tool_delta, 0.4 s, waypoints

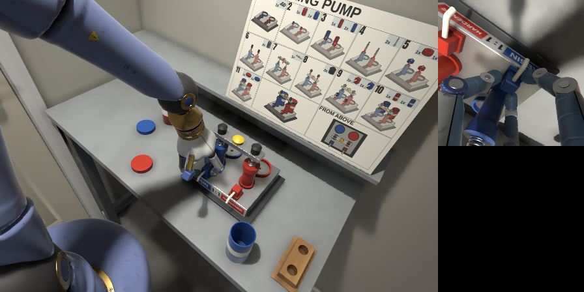R 9 515 405, 25 96 10, -78 14 61, 29, tips 0 -22 147, 20 12 147, -19 12 147. Base. Camera 589, 6 73 68, 100 -8 0

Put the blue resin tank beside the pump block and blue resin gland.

R513497466500500500499t500500500i500500500m500500500
